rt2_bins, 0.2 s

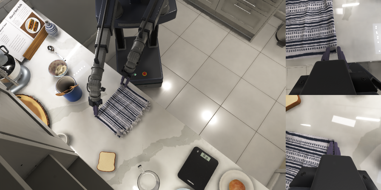R 783 -327 23, 46 -16 -87, -60 -78 -17, 2. L 594 -134 25, 36 -35 -87, -70 -71 0, 24. Camera 1161 -50 1343, -34 3 -94, 9 100 0

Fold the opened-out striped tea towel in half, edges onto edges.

0 128 128 128 128 128 128 241 127 129 132 122 122 128 223
